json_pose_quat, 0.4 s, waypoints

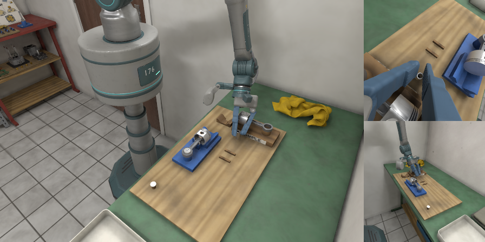R 595 -41 52, 22 -59 -78, -94 -34 0, 13. Camera 802 -681 675, -44 62 -65, 83 55 -4
{"arm": {"position": [0.595, -0.041, 0.052], "rotation": [0.190, 0.772, -0.541, 0.273], "gripper": 0.013}}

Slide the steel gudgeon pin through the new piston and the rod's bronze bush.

{"arm": {"position": [0.533, -0.114, 0.124], "rotation": [0.149, 0.795, -0.554, 0.197], "gripper": 0.000}}
